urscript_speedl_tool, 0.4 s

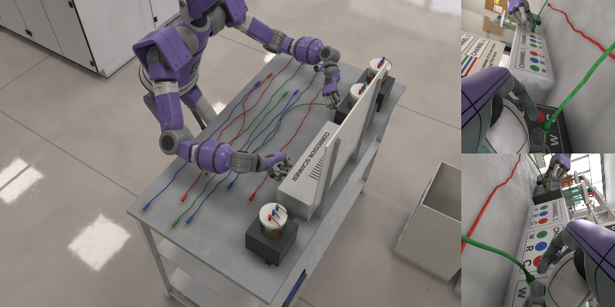R 165 1275 930, 59 77 -24, 59 -21 78, 5, tips 20 33 105, 19 61 108, 6 45 64, -10 42 56. L 402 1275 1274, 44 78 -45, 49 21 84, 5, tips 17 -32 104, 19 -60 107, 6 -45 63, -10 -43 56. Base. Camera 1331, -3 78 63, 100 3 0

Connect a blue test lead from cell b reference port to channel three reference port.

speedl(in_tool([0.025, 0.003, -0.140, 0.34, 0.14, 0.65]), a=5) # right
rq_move(228) # right
set_thumb([-0.003, 0.000, 0.002]) # right
set_index([0.000, 0.003, -0.001]) # right
set_middle([0.000, -0.003, 0.018]) # right
set_ring([0.000, -0.003, 0.018]) # right
speedl(in_tool([0.036, 0.034, -0.164, -0.29, 0.13, -0.58]), a=5) # left
rq_move(228) # left
set_thumb([0.002, 0.000, 0.005]) # left
set_index([0.000, -0.003, 0.003]) # left
set_middle([0.000, 0.002, 0.020]) # left
set_ring([0.000, 0.006, 0.021]) # left
set_base([-0.001, 0.000, 0.000])
